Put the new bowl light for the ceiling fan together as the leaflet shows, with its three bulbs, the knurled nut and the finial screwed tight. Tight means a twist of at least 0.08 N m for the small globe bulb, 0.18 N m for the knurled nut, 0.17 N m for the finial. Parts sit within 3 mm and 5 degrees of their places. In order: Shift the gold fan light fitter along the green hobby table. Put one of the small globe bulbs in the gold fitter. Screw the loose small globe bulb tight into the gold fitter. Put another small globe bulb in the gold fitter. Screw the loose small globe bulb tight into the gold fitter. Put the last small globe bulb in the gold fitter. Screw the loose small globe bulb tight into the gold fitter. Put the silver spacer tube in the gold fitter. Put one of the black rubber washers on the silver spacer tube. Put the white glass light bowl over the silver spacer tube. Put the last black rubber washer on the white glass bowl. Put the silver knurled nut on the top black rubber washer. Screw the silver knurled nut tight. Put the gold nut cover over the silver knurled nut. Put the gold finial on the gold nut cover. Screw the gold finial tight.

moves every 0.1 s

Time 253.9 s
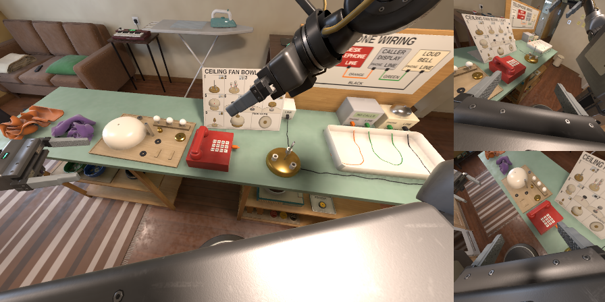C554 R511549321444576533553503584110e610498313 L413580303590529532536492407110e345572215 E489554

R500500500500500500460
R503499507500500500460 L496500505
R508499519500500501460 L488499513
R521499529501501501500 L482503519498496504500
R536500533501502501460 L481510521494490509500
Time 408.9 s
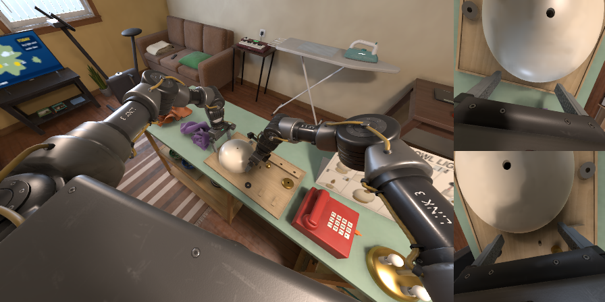C553 R535668356483598512562501579110e578567304 L497668386516598487439500421110e451567354 E522553

R497518501 L503518497
R497514502 L504513497
R496508503 L504508496
R495503504 L504503497
R496499504 L504500496
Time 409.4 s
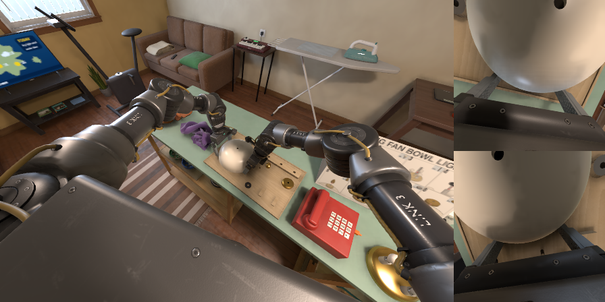C553 R534674357483598512561501579110e574572304 L498674385516598487439500421110e453571353 E522553

R495499504 L505500495
hold
hold
R495491504 L506491495
R496482503502500501500 L506482495
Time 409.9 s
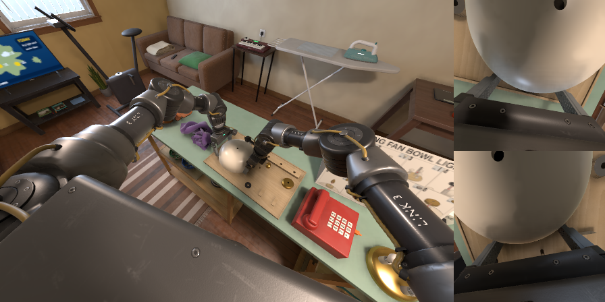C553 R534674358484598511561501579110e573572304 L498674385515598488439500421110e453570353 E522553

R502471502502499501500 L511472491499499498500
R509467497502497501500 L516469485498497498500
R518466494502494502500 L523467479498494498500
R524468492501492502500 L528468474498492498500
R528470491501490502500 L531470471499490498500
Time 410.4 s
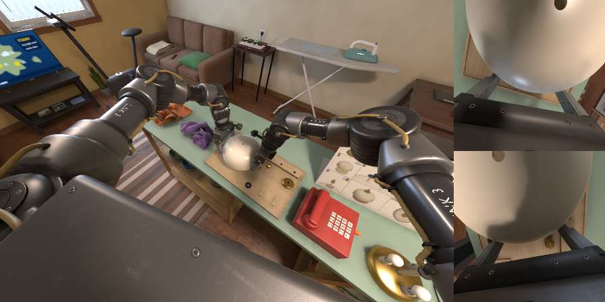C553 R541661355484598511556500583110e585559304 L503661380516598490444500417110e449561355 E522553

R528471491501490502500 L531471470499490498500
R528472490501489503500 L532472468499489498500
R529472490501489503500e532473488 L533472468499489498500
R529473490501489503500 L534472468499489497500
R529473490501489502500 L535472468499489497500
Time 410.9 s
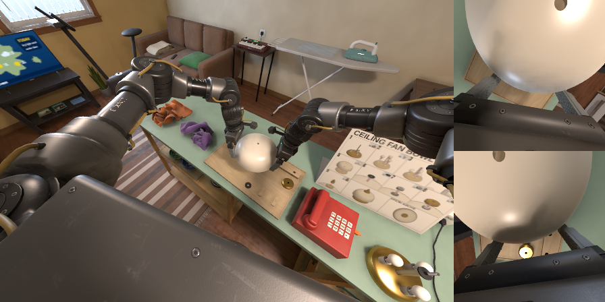C553 R558648349482598508538500593110e601546299 L516648367517598493462500408110e450556355 E522553

R528474490500489502500 L534474468499489497500
R527474489500490502500 L535474470499490497500
R524476489500491502500 L533475472499491497500
R521478489500493503500 L531477476499493498500
R514482491500496503500 L525481481500496498500
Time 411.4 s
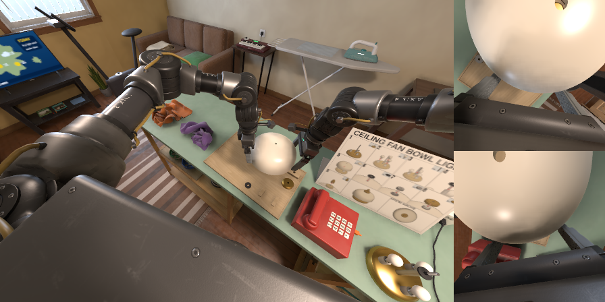C553 R575636343481598504519500598110e612535292 L530636352518598496481499402110e459552354 E522553

R508486494500498502500 L519485487500498497500
R501492497500499502500 L513490492
R495495500
hold
hold
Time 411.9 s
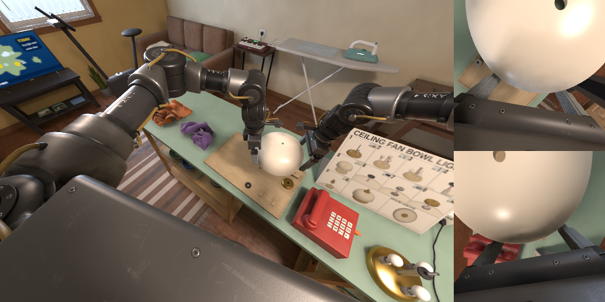C553 R579633341481598503517500599110e616533289 L534633349518598496483499401110e463550353 E522553

hold
hold
B500500499
B500500497
B500500495
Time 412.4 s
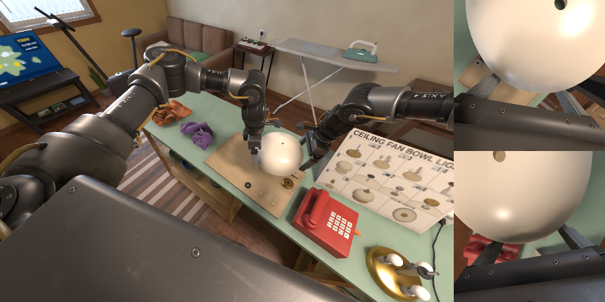C553 R579633341481598503517500599110e615533289 L534633349518598496483499401110e463550353 E522553

B500500492
B500500489
B500500486
B500500485
B500500484
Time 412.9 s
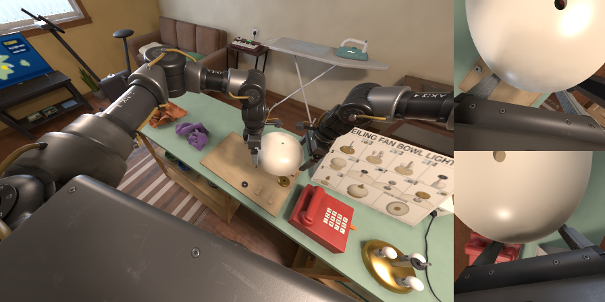C553 R579633341481598503517500599110e615533289 L534633349518598496483499401110e463550353 E522553

B500500483
B500500483
B500500483
B500500482
B500500483
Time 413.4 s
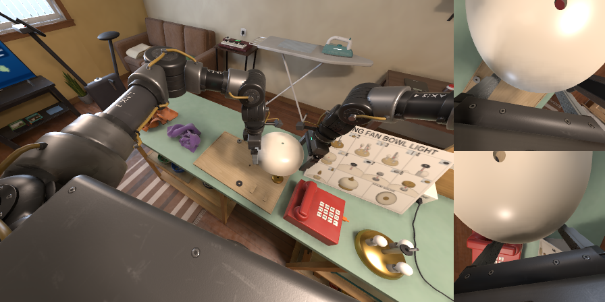C553 R579633341481598503517500599110e615533289 L534633349518598496483499401110e463550353 E522553

B500500485
B500500487
B500500489
B500500491
B500500494
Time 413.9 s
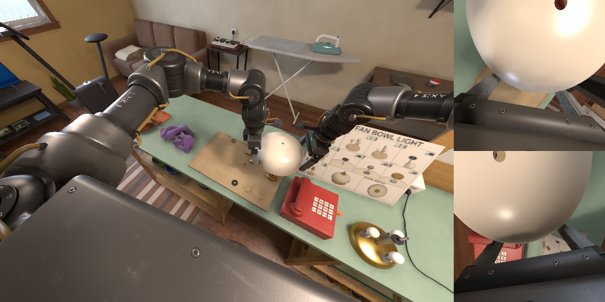C553 R579633341481598503517500599110e615533289 L534633349518598496483499401110e463550353 E522553

hold
B500500498
B500500497
B500500495
B500500492
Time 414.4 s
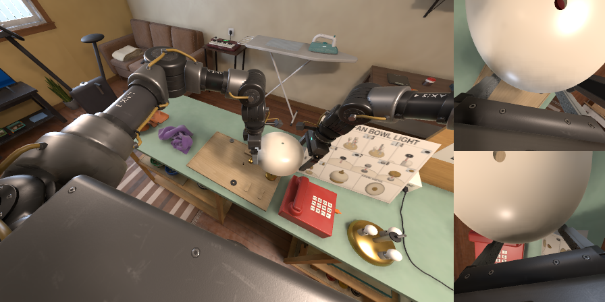C553 R579633341481598503517500599110e615533289 L534633349519598496483499401110e463550353 E522553

B500500489
B500500487
B500500485
B500500484
B500500483
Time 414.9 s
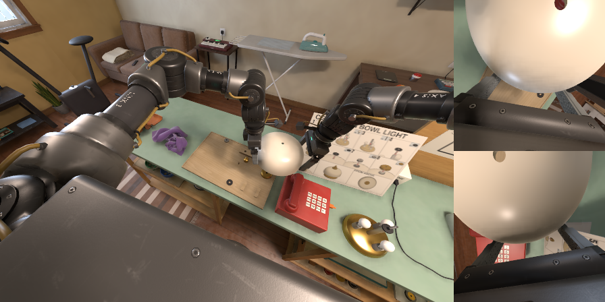C553 R579633341481598503517500599110e615533289 L534633349518598496483499401110e463550353 E522553

B500500482
B500500482
B500500482
B500500484
B500500485
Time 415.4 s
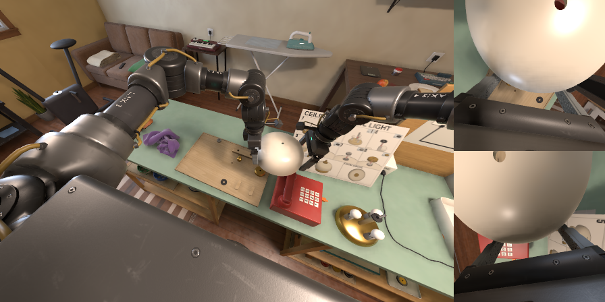C553 R579633341481598503517500599110e616533289 L534633349518598496483499401110e463550353 E522553

B500500487
B500500489
B500500492
B500500495
hold
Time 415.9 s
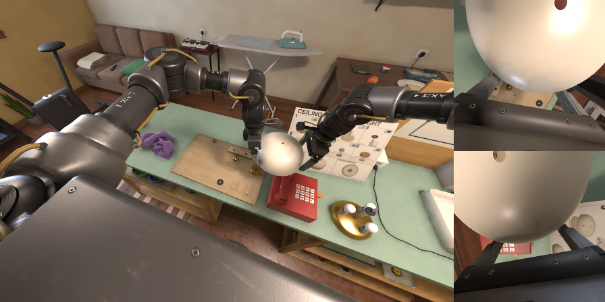C553 R579633341481598503517500599110e615533289 L534633349518598496483499401110e462550353 E522553

B500500498
B500500497
B500500494
B500500491
B500500488
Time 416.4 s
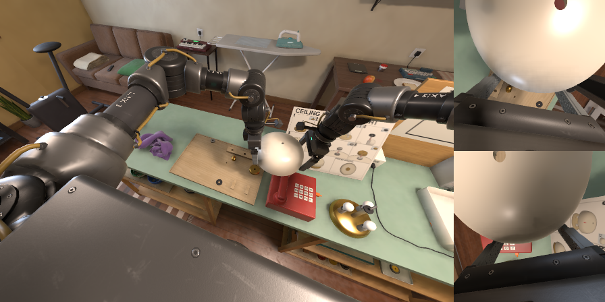C553 R579633341481598503517500599110e615533289 L534633349519598496483499401110e463550353 E522553

B500500486
B500500485
B500500484
B500500483
B500500482
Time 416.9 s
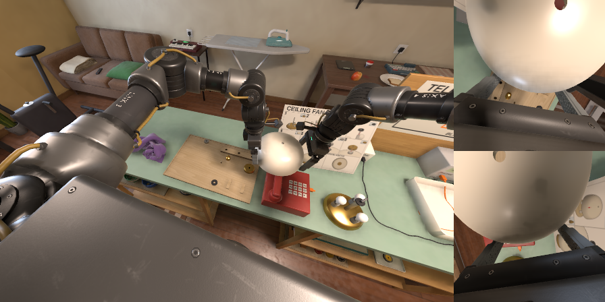C553 R579633341481598503517500599110e616533289 L534633349518598496483499401110e463550353 E522553

B500500482
B500500483
B500500484
B500500486
B500500487
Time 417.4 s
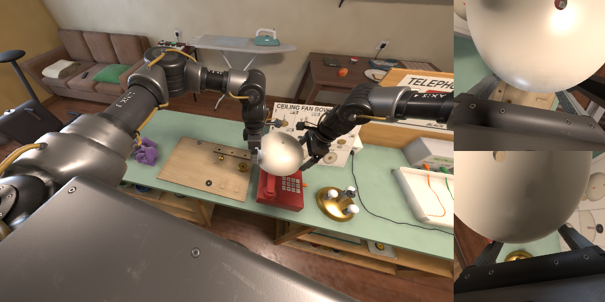C553 R579633341481598503517500599110e615533289 L534633349518598496483499401110e463550353 E522553

B500500490
B500500492
B500500495
hold
B500500498
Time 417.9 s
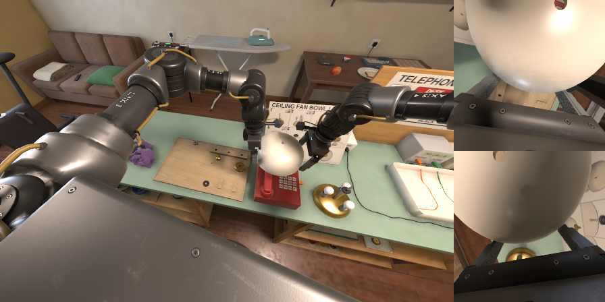C553 R579633341481598503517500599110e615533289 L534633349518598496483499401110e462550353 E522553

B500500497
B500500494
B500500491
B500500488
B500500486
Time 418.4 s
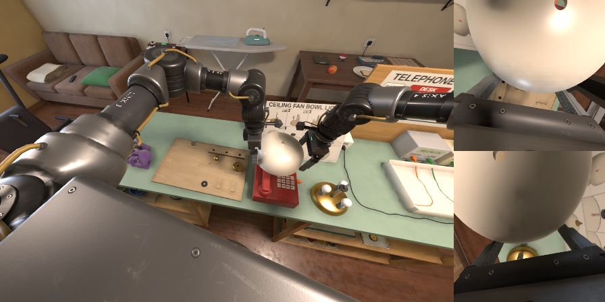C553 R579633341481598503517500599110e615533289 L534633349518598496483499401110e463550353 E522553

B500500484
B500500483
B500500482
B500500482
B500500483
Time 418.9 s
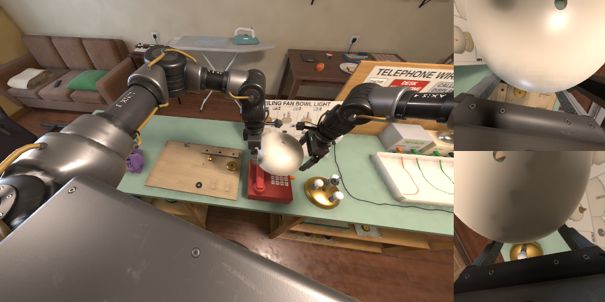C553 R579633341481598503517500599110e615533289 L534633349518598496483499401110e463550353 E522553

B500500483
B500500484
B500500486
B500500489
B500500491
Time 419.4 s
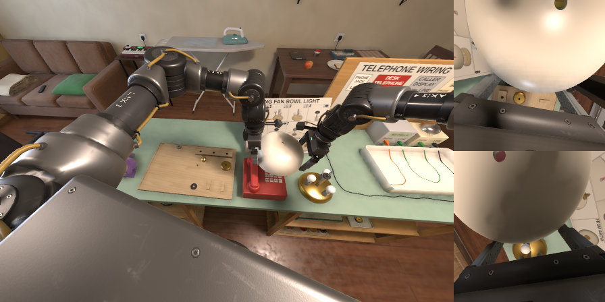C553 R579633341481598503517500599110e615533289 L534633349518598496483499401110e462550353 E522553

B500500493
hold
B500500498
B500500497
B500500493
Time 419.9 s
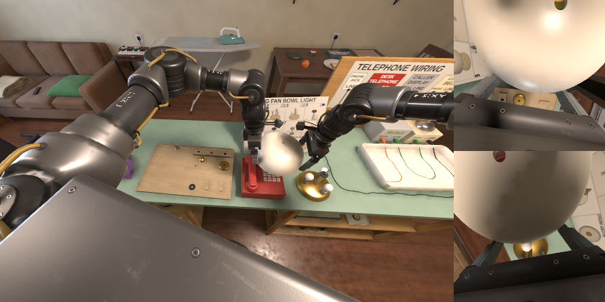C553 R579633341481598503517500599110e615533289 L534633349518598496483499401110e463550353 E522553

B500500489
B500500485
B500500484
B500500484
B500500486
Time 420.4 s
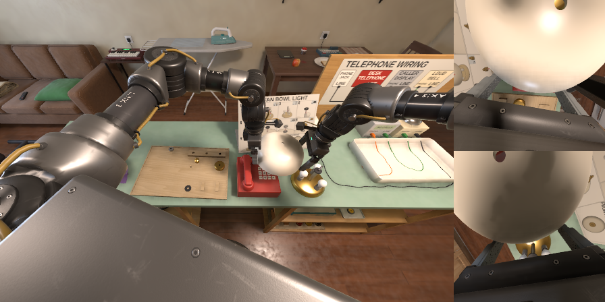C553 R579633341481598503517500599110e615533289 L534633349518598496483499401110e462550353 E522553

L505497498 B500500488
B500500491
hold
hold
hold
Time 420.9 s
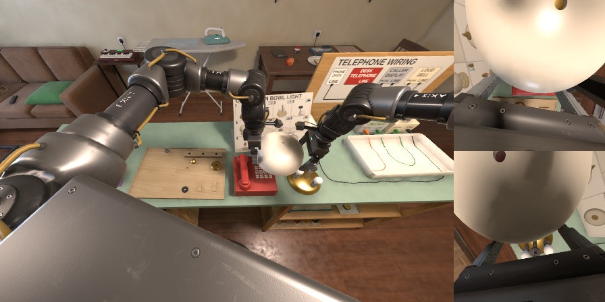C553 R579633341481598503517500599110e615533289 L534633349518598496483499401110e462550353 E522553

hold
hold
hold
hold
hold
R502497499 L514497496
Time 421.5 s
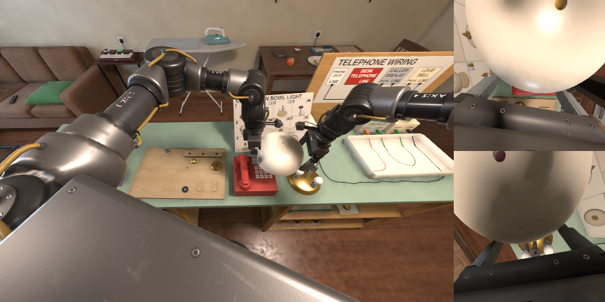C553 R579633341481598503517500599110e615533289 L534633349518598496483499401110e462550353 E522553

R511497497 L523497494
R521498495e519506488 L534497492
R528499494e521507486 L540497491
R533499493e522505484 L546496490
R535498493e522506483 L548496489
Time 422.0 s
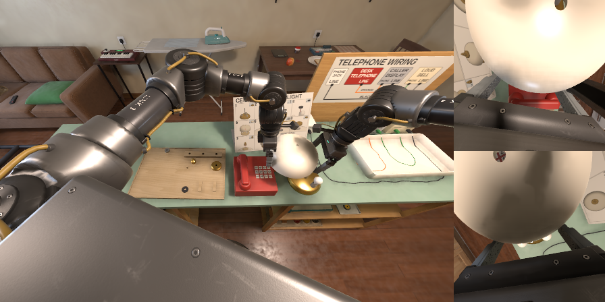C553 R592633339481598503517500599110e623534284 L548633347518598496483499401110e476550349 E522553

R535497493e522507482 L547496489
R534497493e519507484 L546497489
R535497493e516503485 L547497490
R534499493e513501487 L546498490
R531505493 L544504490
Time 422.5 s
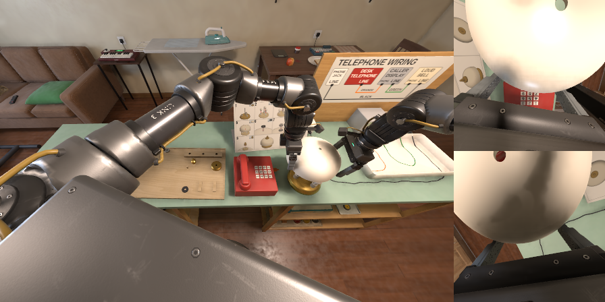C553 R615634334481598504517500599110e632536276 L570634342518598496483499401110e497551339 E522553

R525513494 L537511491
R512523497 L524522494
R501531500 L513530497
R493533502 L505533499
R492531503 L504531499
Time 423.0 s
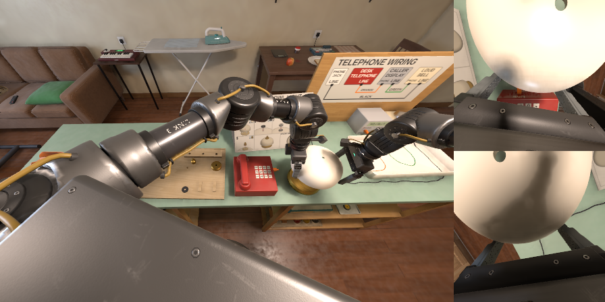C553 R621648333481598503517500599110e634545275 L577647341518598496483499401110e507559330 E522553

R493524501 L505525497
R494518500 L506518496
R494510500 L506510496
R493505501 L506504498
R493502502 L505502498
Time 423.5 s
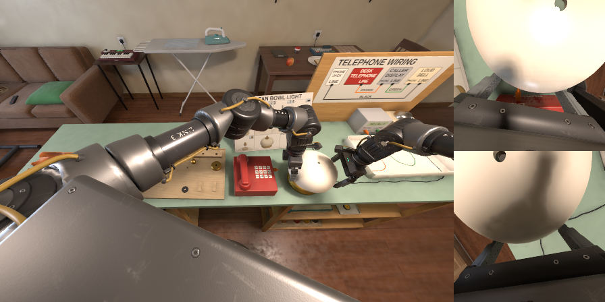C553 R621655333481598504517500599110e633551277 L577655341518598496483499401110e508565328 E522553

R492502502 L505502498
R492502502 L505502498
R493502501 L505501498
hold
hold
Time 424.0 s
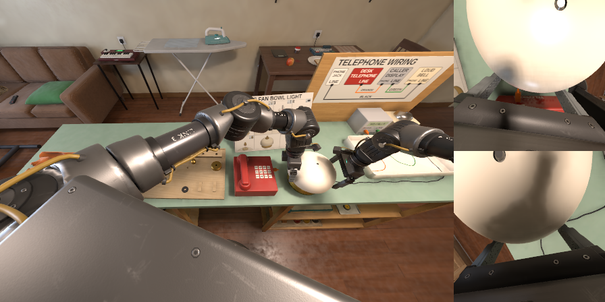C553 R621657333481598504517500599110e632553278 L577657341519598496483499401110e508567328 E522553

hold
R493505502 L506505498
R494513502 L506512498
R493516501 L506516497
R494513501 L506513497
R494509501 L506510497
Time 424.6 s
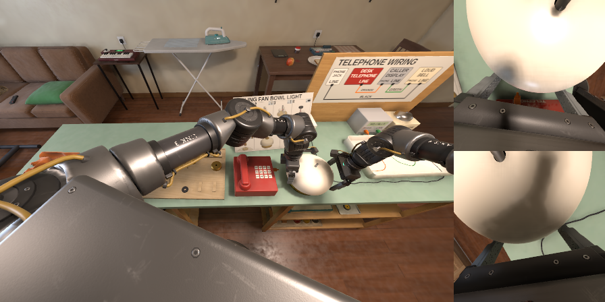C553 R621663333481598504517500599110e631557279 L577662341519598496483499401110e509571325 E522553

R493506501 L505506497
R493502501
hold
R493501502
hold
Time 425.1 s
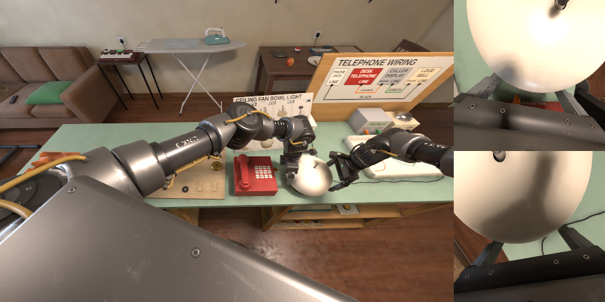C553 R622665333481598504517500599110e631559279 L577665341519598496483499401110e510572325 E522553

hold
hold
R496500501 L502501498
R499500500 L499501499
R503500500 L495501500
R506500499 L492500501
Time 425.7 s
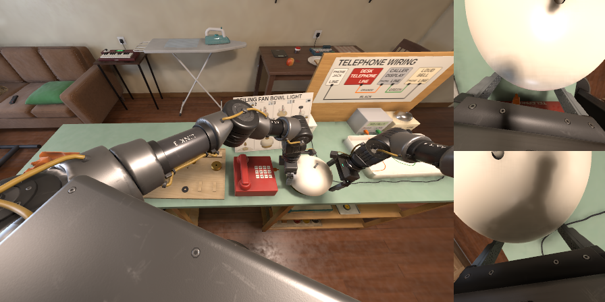C553 R622665333479598503517500599110e631559279 L576665341520598496483500402110e508572327 E522553

R506500499 L493499501
R503500499
R501500499
hold
hold
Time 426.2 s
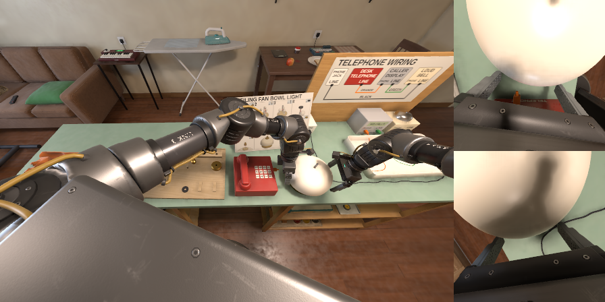C553 R624665333479598503517500599110e631559279 L575665341521598496483500402110e506572329 E522553

E492498
E470493
E445487
E431484
E439486
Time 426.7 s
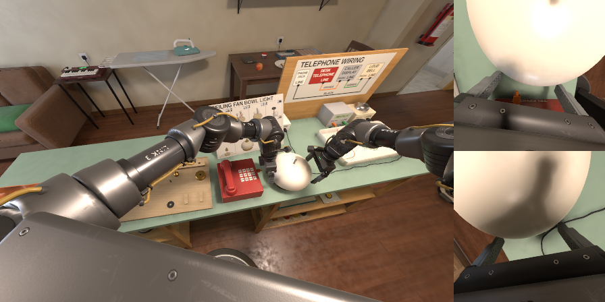C550 R605666351479598500500500600110e622560299 L555666351521598500499500400110e489573328 E512550

hold
hold
hold
R499500500
hold
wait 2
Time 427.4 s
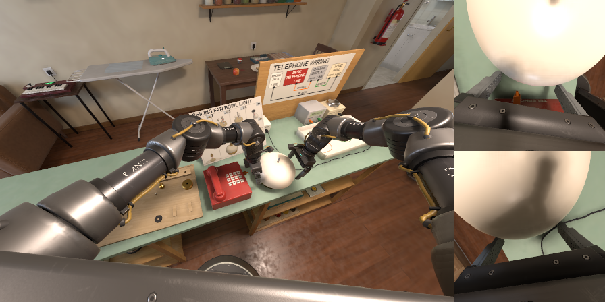C549 R588666364479598497487500599110e611561314 L539666357521598502513500401110e476573325 E505549

R504487500 L494486500500499500460
R508473499501502500500 L486473499500499500460
R511461488505512503500 L468464501502496499460
R510459474509522506500 L453464499503494498460
R509460467512529510500 L444466498504492498460
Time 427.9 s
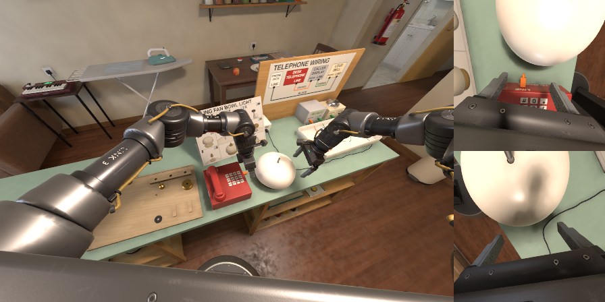C549 R592654359476597507502494600110e627551304 L527654357522597506518502402079e459565332 E505549

R505465467512531513500 L441470494505490497466
R504470467511531516500 L438477493505489496500
R503471469510530518500 L436482492505488496500
R503472469509529520500 L436487489506487495500
R504472467509528521500 L436490486506487494500
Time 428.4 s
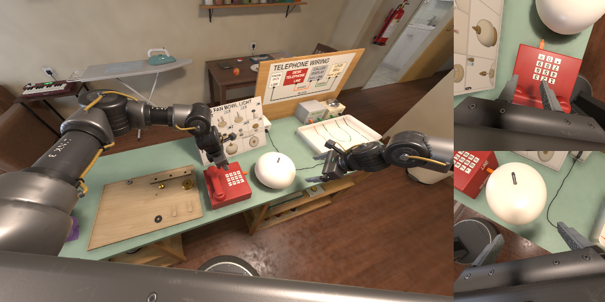C549 R594637343464584541556484581110e654553269 L497642353526594521537510408045e420560334 E505549

R505471463508526522500 L437495483506486494500
R505470462508523522500 L438498481506486494500
R505475468506516518500 L438502479506486493500
R503482477504509512500 L438505478506486492500e427512457
R500490490501504506500 L439508476506486491500
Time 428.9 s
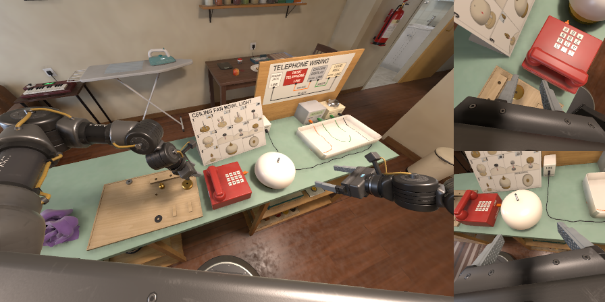C548 R596624327458565564583498556110e662556237 L465641344530588538559514421045e384564319 E505549

L440511475506487490500
L444514473506488490500
R501501500 L445516470506488490500
L447518466506489490500
R501500498 L449519465506490490500
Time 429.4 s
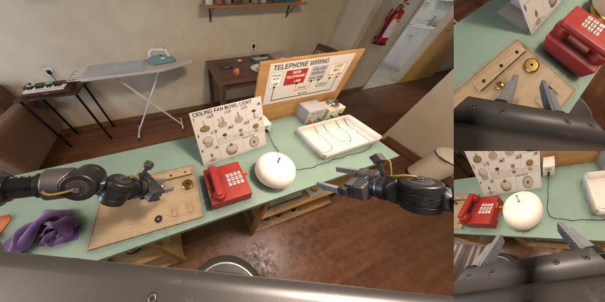C549 R596623326458564564584500555110e662556235 L437648329534578553577509437045e353572278 E505549

L453521463506491491500
L458524460506491491500
R500501502 L472525455505492492500
L488524454504494493500
L504517462503496495500e505525497
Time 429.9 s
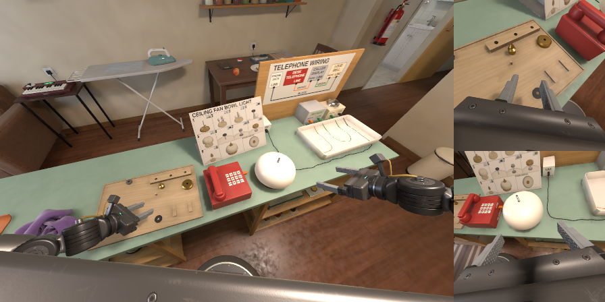C549 R596623326458564564584500555110e662556235 L420660308536568563586502449045e346572256 E505549

L513509476503497496500e507527502
L513503489e505518504
L506502496
hold
hold
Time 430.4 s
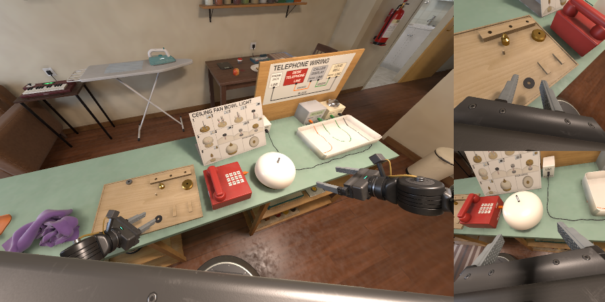C549 R596624326458564564584500555110e662556235 L423662301536566566588500452045e348580257 E505549

hold
hold
L505510504
L509520507
R500500500 L510525509
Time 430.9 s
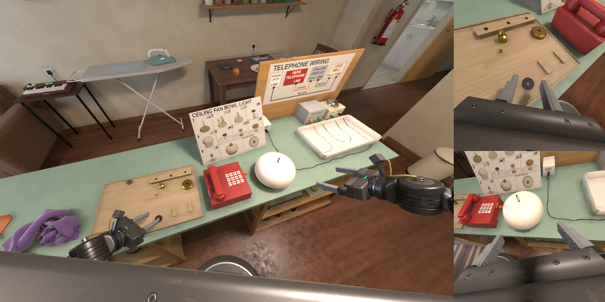C549 R596624326458564564584500555110e662556235 L425667303537565566588500452045e349584259 E505549

L507523509500500500497
L505519507
L504514505
L502507502499500501497
hold
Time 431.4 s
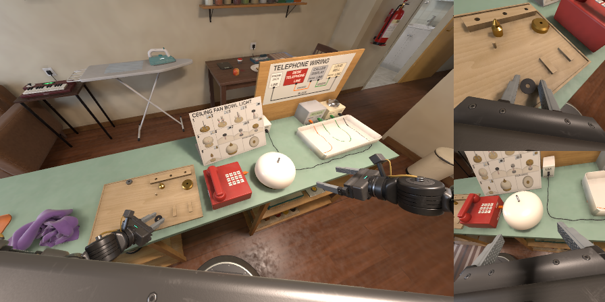C549 R596624326458564564584500555110e662556235 L428675306537566566588500452039e353591262 E505549

L499500500500500500497
hold
L500500500500500500497
hold
L500500500500500500497
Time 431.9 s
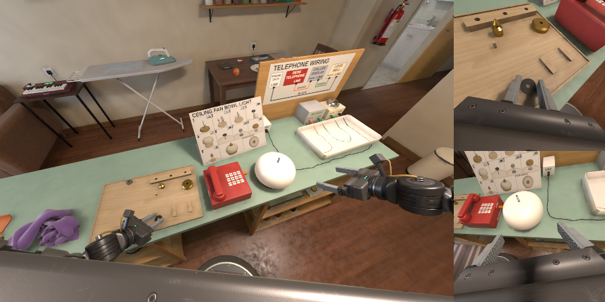C549 R596624326458564564584500555110e662556235 L428675306536566566588500452030e353591262 E505549

hold
L499500500500500500497
L500494503
L501483508500501500497
L506471517500502500500
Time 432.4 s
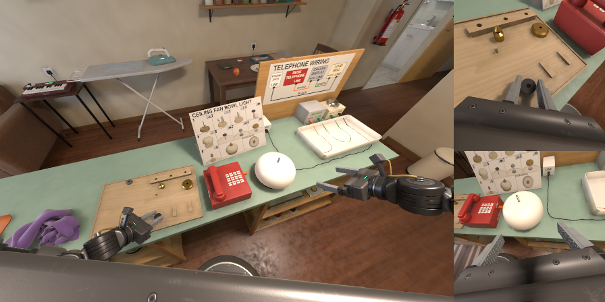C549 R596624326458564564584500555110e662556235 L428670308537566566587500451030e352588262 E505549

L512464528500503500497
L520461536499503500500
L527462539499504501500
L535466539499505501500e507490533
L541470539499506500500e514494543
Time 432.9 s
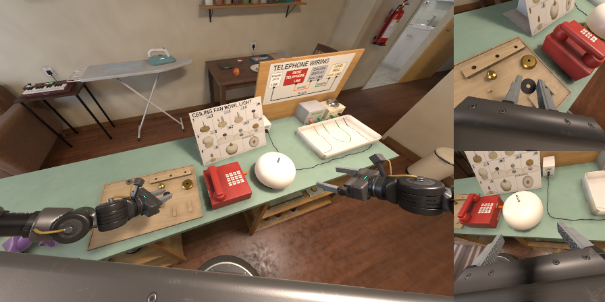C549 R596624326458564564584500555110e662556235 L441652326541567562584500445030e352580271 E505549

L545474537499506500500e521496550
L548478535499506500500e528496555
L551482533499506501500e535495560
L553486531499506501500e541494560
L555488529500507500500e547491557
